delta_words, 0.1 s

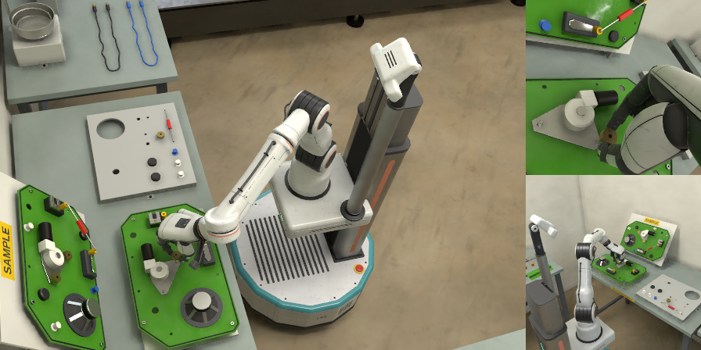R -115 1522 815, -1 100 1, -88 -1 47, 9, tips 21 45 176, 22 86 178, 9 64 89, -14 60 80, -31 59 72. Base. Camera 1601, 8 80 59, 100 -9 0

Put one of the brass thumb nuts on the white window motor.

R down 9 near 1 tipaway 0 close 9t502516495i503485495m500499500r500500500l501500500 B500500500
